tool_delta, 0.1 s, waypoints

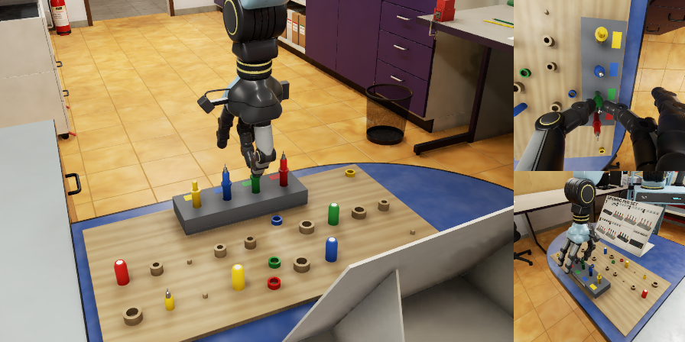R -20 453 842, -4 100 7, -38 -8 92, 7, tips 0 -17 175, 30 97 176, 0 13 177, -30 96 176. Camera 566, -2 49 87, 100 3 0

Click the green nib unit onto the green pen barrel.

R500499506500500500493t500513495i500500500m500478490r500500500
